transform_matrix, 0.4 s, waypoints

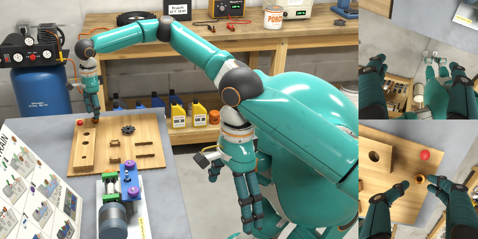R 499 -494 56, 0 1 -100, 5 -100 -1, 37, tips 0 -27 146, 12 26 146, -12 26 147. L 394 266 228, 0 0 -100, 0 -100 0, 126, tips 0 75 145, 12 -74 147, -12 -74 147. Base. Camera 716 741 742, -35 -79 -51, -91 41 -1
right matrix: 0.999 0.049 -0.001 0.499 0.049 -0.999 0.006 -0.494 -0.001 -0.006 -1.000 0.056; gripper: 0.037; thumb: 0.000 -0.027 0.146; index: 0.012 0.026 0.146; middle: -0.012 0.026 0.147
left matrix: 1.000 0.001 0.001 0.394 0.001 -1.000 0.000 0.266 0.001 0.000 -1.000 0.228; gripper: 0.126; thumb: 0.000 0.075 0.145; index: 0.012 -0.074 0.147; middle: -0.012 -0.074 0.147
base: 0.000 0.000 0.000

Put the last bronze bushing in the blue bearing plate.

right matrix: 0.999 0.049 0.000 0.500 0.049 -0.999 0.000 -0.495 0.000 0.000 -1.000 0.031; index: 0.012 0.026 0.147; middle: -0.012 0.027 0.147
